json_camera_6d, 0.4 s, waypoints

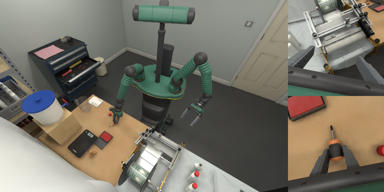R -287 255 1349, -27 84 48, -73 -50 46, 35. L 350 203 1098, -61 79 6, -40 -38 83, 110. Base. Camera 1326, -1 -67 -74
{"right": {"position": [-0.287, 0.255, 1.349], "rotation": [-0.627, 0.229, -0.744, -0.732, -0.499, 0.463], "gripper": 0.035}, "left": {"position": [0.350, 0.203, 1.098], "rotation": [-0.684, -0.481, -0.548, -0.403, -0.377, 0.834], "gripper": 0.110}, "base": [0.000, 0.000, 0.000]}

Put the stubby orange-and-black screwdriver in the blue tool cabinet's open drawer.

{"right": {"position": [-0.285, 0.241, 1.338], "rotation": [-0.628, 0.228, -0.744, -0.731, -0.500, 0.464], "gripper": 0.000}, "left": {"position": [0.350, 0.203, 1.098], "rotation": [-0.685, -0.482, -0.547, -0.403, -0.375, 0.835], "gripper": 0.110}, "base": [0.000, 0.000, 0.000]}
